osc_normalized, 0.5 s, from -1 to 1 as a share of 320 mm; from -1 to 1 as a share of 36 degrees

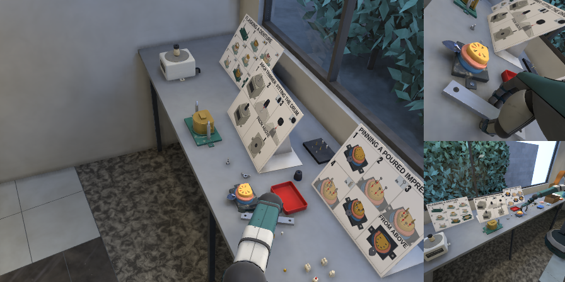R 671 -468 816, 1 -1 -100, 78 -62 2, 32, tips 15 23 124, 21 70 125, 4 71 126. Base. Camera -83 30 1940, 70 -27 -66, -36 -93 0

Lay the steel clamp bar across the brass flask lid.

[-0.032, 0.018, -0.001, 0.000, 0.000, 0.000, 0.38, -0.001, -0.013, 0.006, 0.000, 0.009, 0.004, 0.000, -0.002, 0.000, 0.000, 0.000, 0.000]
